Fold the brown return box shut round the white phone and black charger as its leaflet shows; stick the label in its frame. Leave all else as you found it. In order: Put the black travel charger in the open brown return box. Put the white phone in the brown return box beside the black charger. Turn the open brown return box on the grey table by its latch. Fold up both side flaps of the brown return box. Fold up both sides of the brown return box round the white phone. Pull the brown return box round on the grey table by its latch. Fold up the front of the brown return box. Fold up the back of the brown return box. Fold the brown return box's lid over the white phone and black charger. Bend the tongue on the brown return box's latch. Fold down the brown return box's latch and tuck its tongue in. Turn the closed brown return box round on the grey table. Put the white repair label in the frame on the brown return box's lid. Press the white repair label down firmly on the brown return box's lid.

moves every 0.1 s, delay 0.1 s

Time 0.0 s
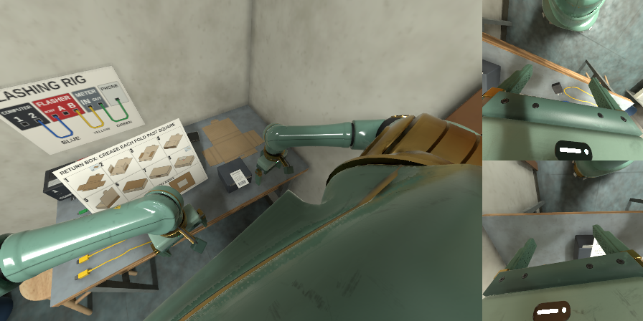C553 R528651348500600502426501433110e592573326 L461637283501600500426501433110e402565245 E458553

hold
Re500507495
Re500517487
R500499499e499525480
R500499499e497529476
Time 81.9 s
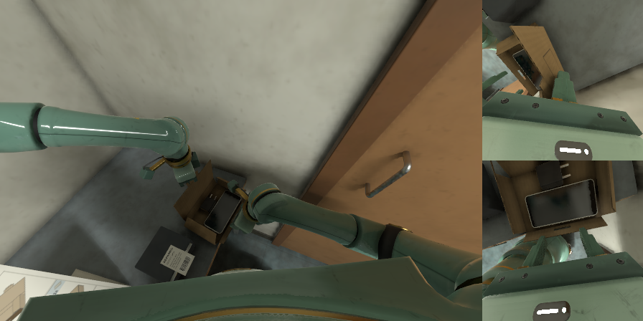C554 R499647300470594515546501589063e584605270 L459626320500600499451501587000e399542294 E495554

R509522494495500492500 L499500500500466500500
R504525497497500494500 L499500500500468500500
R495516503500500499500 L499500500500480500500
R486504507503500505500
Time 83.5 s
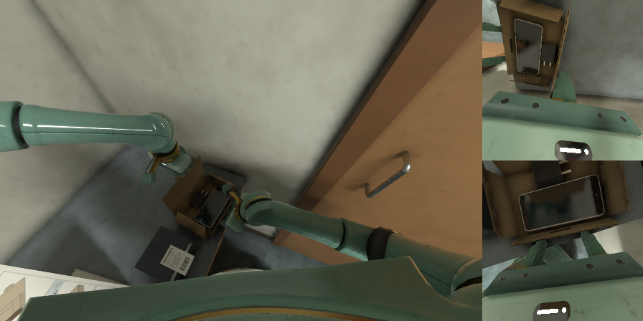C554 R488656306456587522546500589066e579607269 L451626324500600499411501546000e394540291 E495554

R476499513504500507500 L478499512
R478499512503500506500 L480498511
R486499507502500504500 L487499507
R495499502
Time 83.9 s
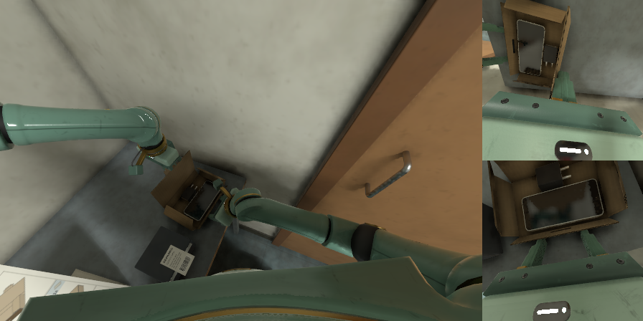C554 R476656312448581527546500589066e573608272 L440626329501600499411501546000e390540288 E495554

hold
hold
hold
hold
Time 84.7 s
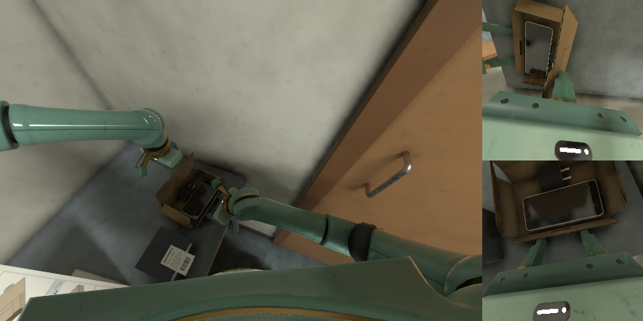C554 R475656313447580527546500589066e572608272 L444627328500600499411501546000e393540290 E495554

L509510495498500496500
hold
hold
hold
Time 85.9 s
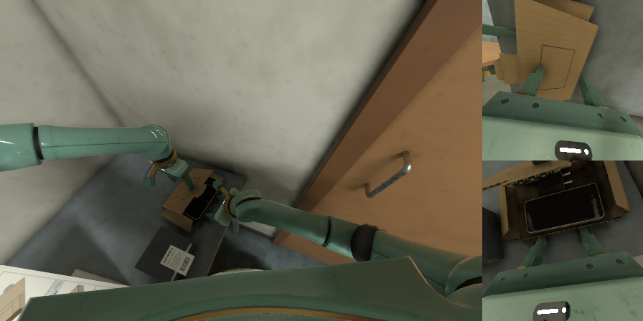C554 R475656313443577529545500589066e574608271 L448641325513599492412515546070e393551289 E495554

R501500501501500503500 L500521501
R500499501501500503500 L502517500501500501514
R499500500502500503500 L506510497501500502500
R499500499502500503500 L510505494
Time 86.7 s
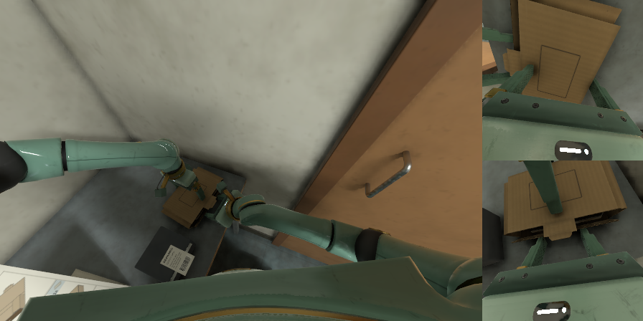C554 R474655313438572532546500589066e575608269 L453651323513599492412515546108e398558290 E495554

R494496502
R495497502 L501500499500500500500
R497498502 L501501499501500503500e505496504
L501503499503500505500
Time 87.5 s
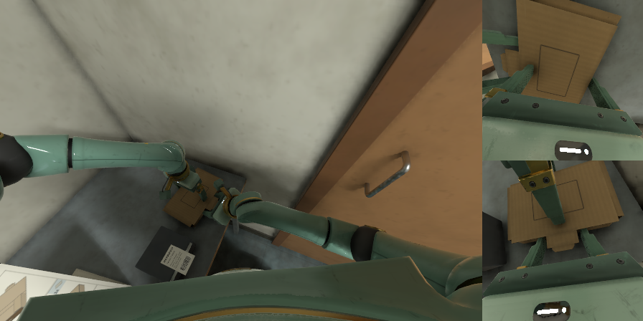C554 R472654315438572532546500589066e573608271 L454651323506600496412507546107e400556293 E495554

L500508499501500503500
hold
R501500499
R514500492499500498500
R527499485498500497460
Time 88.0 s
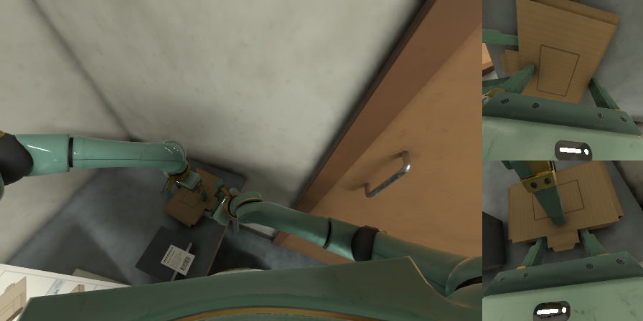C554 R473654314438572532546500589066e574608270 L454651323506600496412507546106e401556293 E495554

R526489486500500500460
R516479492501500502460
R501481500501500502463
R490491506
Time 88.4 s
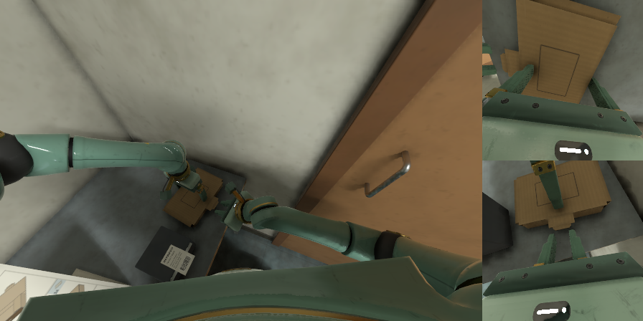C554 R482648309439572532546500589012e584607267 L454651323506600496412507547106e400556293 E495554

R490505506
R495517504
R498520503
R498515503500500500500
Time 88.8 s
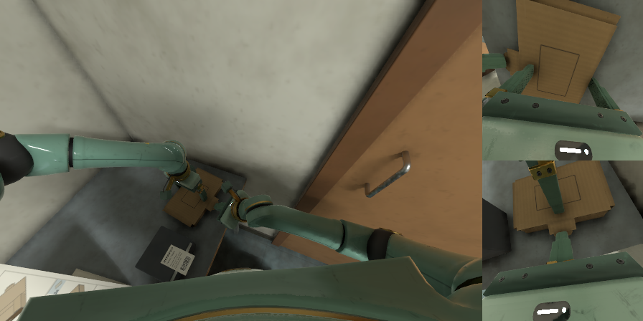C554 R478652311438572532546500589000e581607269 L454651323506600496412507547106e400556293 E495554

R502509500498500496500
R507504497496500492500
R509500496495500491500e497500504
R508500497495500491500e496500504
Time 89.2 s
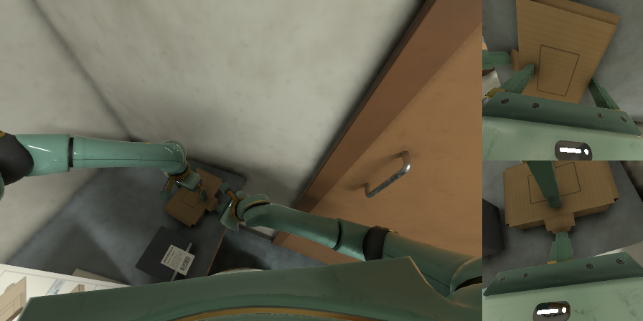C554 R480655311443577529546500589000e579607270 L454651323506600496412507547106e401556293 E495554

R505500498
R501499500499500498500
hold
hold
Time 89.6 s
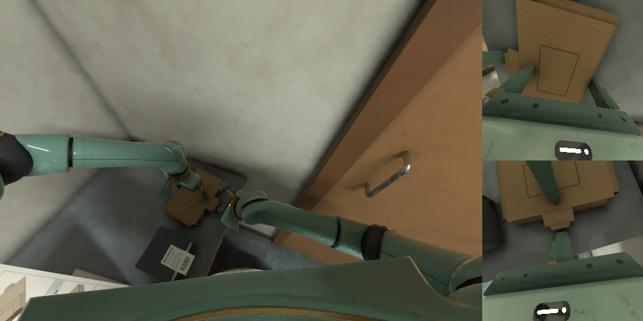C554 R481655310449582526546500589000e578607271 L454651323506600496412507547106e400556293 E495554

R498498502497500495500
R495497504495500491500
R494498504496500493500
R495501503
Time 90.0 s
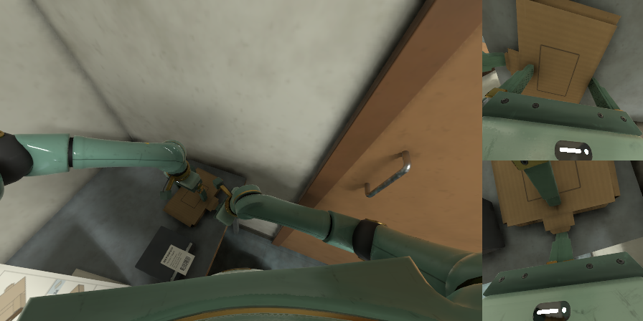C554 R480654311456587523546500589000e574607274 L454651323506600496412507547106e401556293 E495554

R495501503501500502500
R494501503503500505500
hold
R496498502501499503500
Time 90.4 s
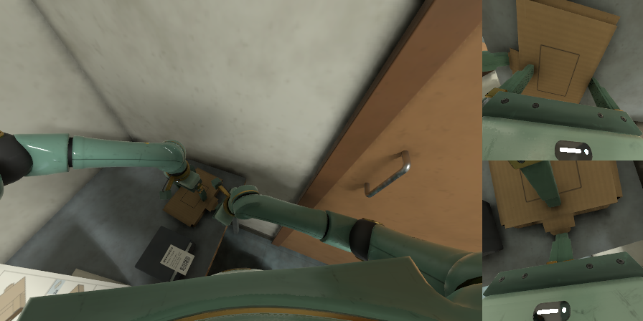C554 R479656311455586523546500589000e572607274 L454651323506600496412507547106e400556293 E495554

R496497502
hold
hold
R495497502502500503500
R494497503503501506500
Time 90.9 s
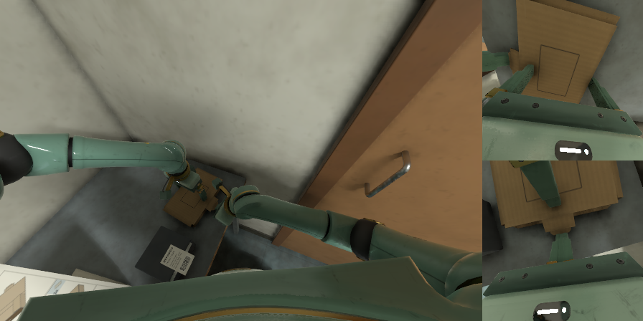C554 R479656311453585524546500589000e573607274 L454651323506600496412507547106e400556293 E495554

R492497504504500509500
R491496505506500512500
R490494505507500514500
R490493505507500514500
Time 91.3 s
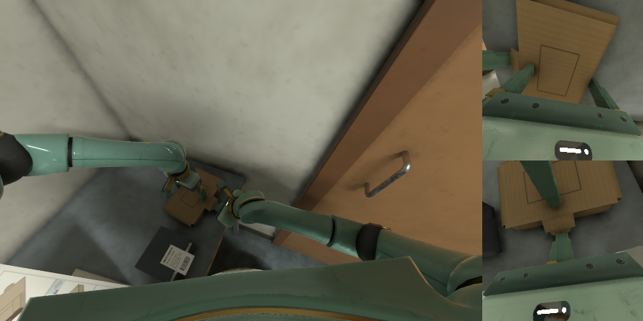C554 R478656312444578529546500589000e576607272 L454651323506600496412507547106e400556293 E495554

R489492505507500514500e507499498
R492496504507500513500e507499498
R492497505508500514500e505501494
R494498504508500514500e503503491
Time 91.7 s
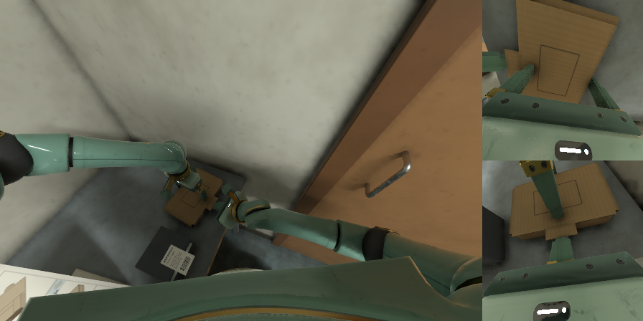C554 R474654314430562536546500589000e579607269 L454651323506600496412507547106e400556293 E495554

R506501496504499508500
R519502490500499501500
R522493490496500494500
R515483494494501489500
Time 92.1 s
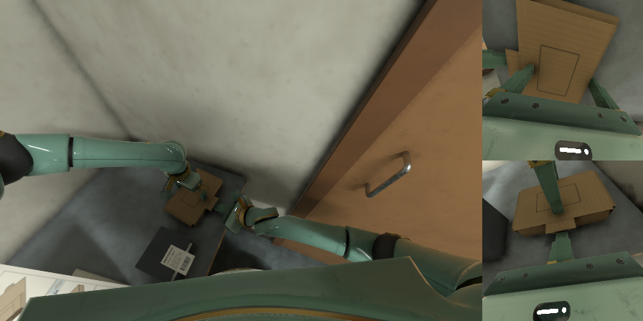C554 R477654312425554538545500589000e584607266 L454651323506600496412507547106e401556293 E495554

R500484501493500486500
R489488505493499486500
R490493504495500491500
hold
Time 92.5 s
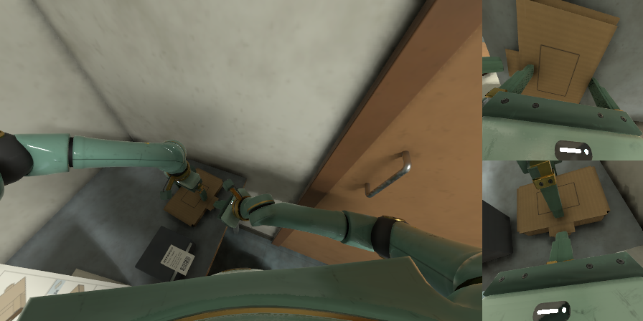C554 R478648312437570532546500589000e584604275 L454651323506600496412507546106e401556293 E495554

hold
hold
R500507501500499500500
R499513501
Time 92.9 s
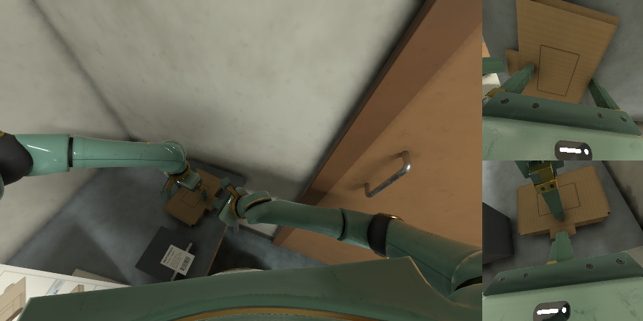C554 R477648312438572532546501589000e582603276 L454651323506600496412507546106e400556293 E495554

R498513502
R496509502
R496505502 L500507498499500500500
L500505498498500497500
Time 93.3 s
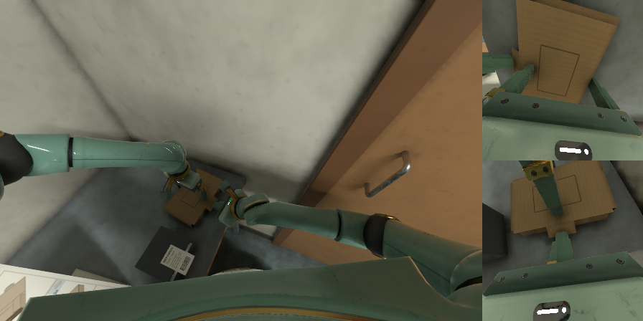C554 R476653313438572531546501589000e580604276 L454651323506600496412507547107e400556293 E495554

L500503498497500496500
R498499501 L499500499497500495500
R496500501
R495501502
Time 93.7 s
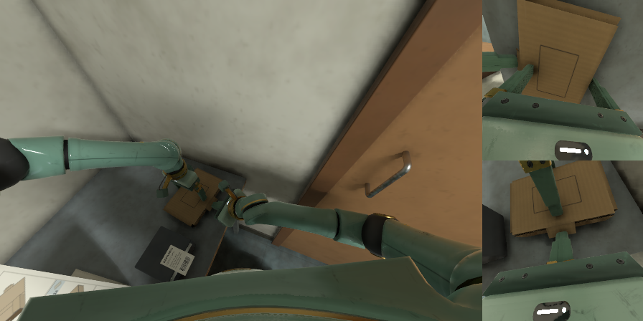C554 R476653313438572531546501589000e579604276 L454651323514599492413516546107e398557291 E495554

R496501502
R496500501
R497501501e496502497
R497502501
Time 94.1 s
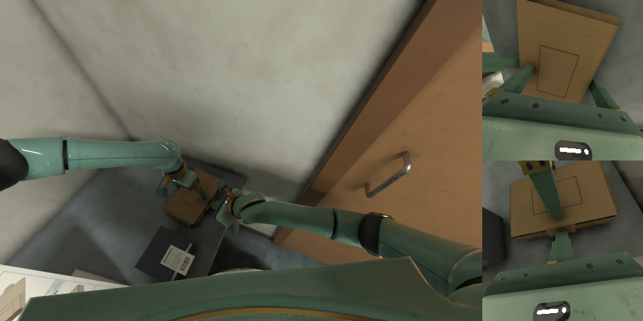C554 R474653313438572531546501589000e578604276 L454651323514599492413516546107e398557290 E495554

R497503501
R497504500
hold
R498501500
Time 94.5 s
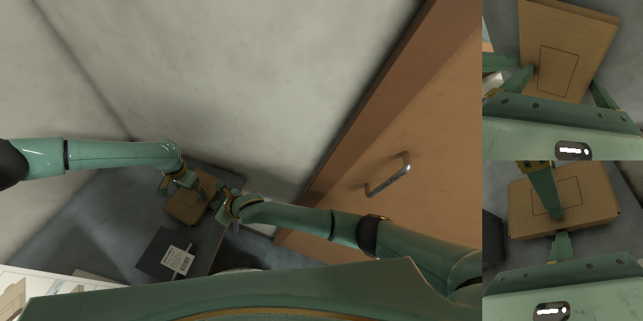C554 R474655314438572531546501589000e576605276 L454651323513599492412515546108e398558291 E495554

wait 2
R506495497499500499500 L500492500501500501500
R511488494498500497500 L499484502502500502485
R506480491497501493500 L500483508504500503500
R493476489495502490500 L503486514506499502469
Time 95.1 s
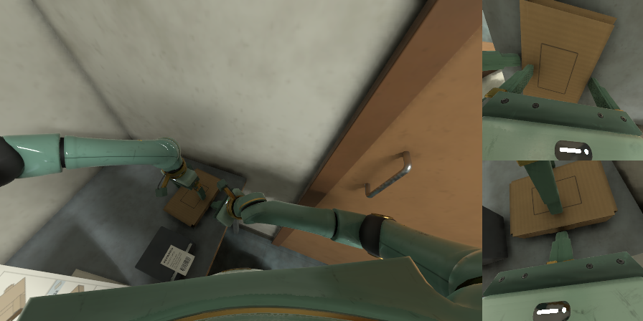C554 R476652312439573530546501589000e579604276 L454648323511599494412513546099e398555291 E495554

R476482484493503488500 L506488521509499501500
R463493480493504488500 L508492525510500499472
R458499478493505488500e437505495 L510496529511500498500
R459500479493505488500e437501491 L511499532512499497472
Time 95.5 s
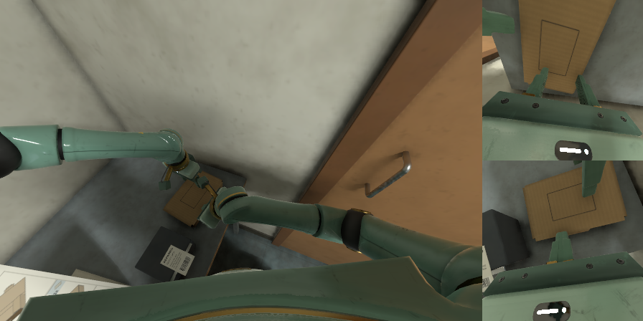C554 R467645306453584526550501587000e564605279 L456643332510599506412506547040e399553292 E495554

R465500481494503490500 L512501533513499496500
R473501485495501492500 L512502530512500496500
R485500492e479492505 L508501519508500498500
R496499497e496491514
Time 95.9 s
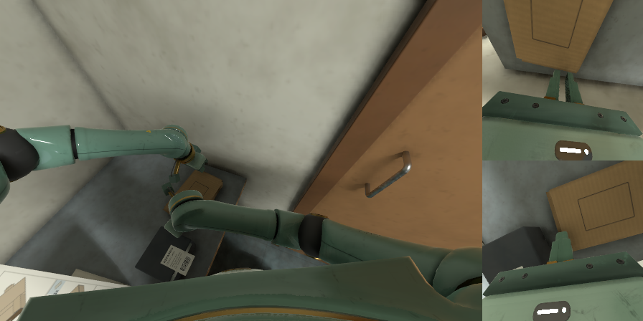C554 R452646298468593520554501584000e541604276 L461643346515596523412502547012e403556294 E495554

R500500499500499499500e501490516 L501500501501500500488
R491501496498499497500e487490509 L503504506502500499500
R482503492496500495500 L505510513504500499500e510506504
R486508493497500496500 L503513513
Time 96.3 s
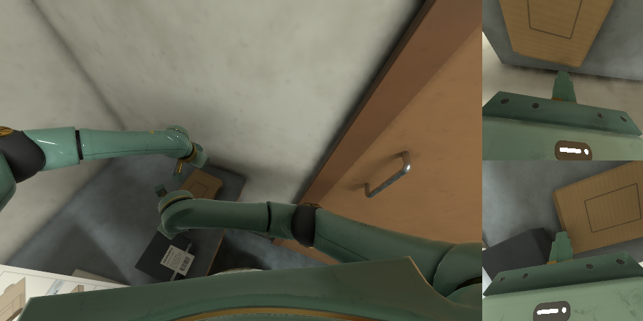C554 R449646297471594518553500585000e537600281 L462644349515595526412501547000e404557294 E495554

R496512497 L502514508
R502514498 L502515502
R503513499500500500500 L500513500501500500500
R501509499 L499508499
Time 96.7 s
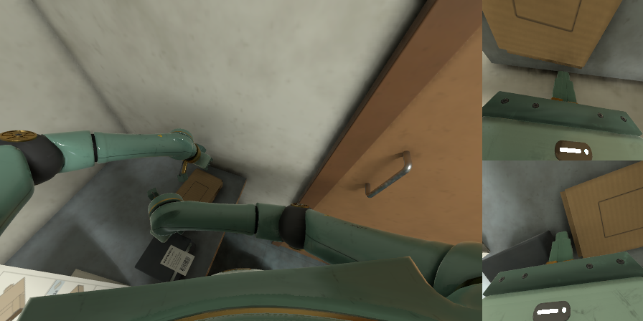C554 R446650295474595515553501585000e532598279 L463650352516595528412501547000e409561295 E495554

L499503499
hold
hold
R502499502 L499499497
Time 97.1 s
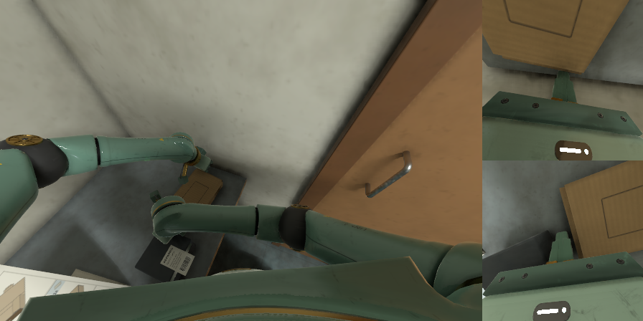C554 R446653295474595515553501585000e532599279 L463653352516594529412500547000e409562295 E495554

R502499505 L497499494
R503499506 L496499493
R503499505 L496499494
R503499505 L498500494
